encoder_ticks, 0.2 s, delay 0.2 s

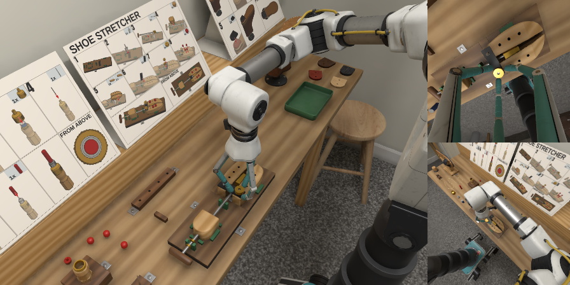R joints 64 30 -85 110 -115 90 53, 374 -17 69, 0 0 -100, -90 -43 0, 31, tips 0 -22 199, 19 12 200, -19 11 200. Torso joints 422. Base. Camera 125 551 835, 36 -62 -69, -87 -50 0
2771,2392,1085,3297,737,3074,2651,31,0,-22,199,19,12,200,-19,11,200,422,0,0,2048

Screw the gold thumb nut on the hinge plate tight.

2841,2388,1002,3291,781,3015,1997,31,0,-22,199,19,12,200,-19,10,200,422,0,0,2048
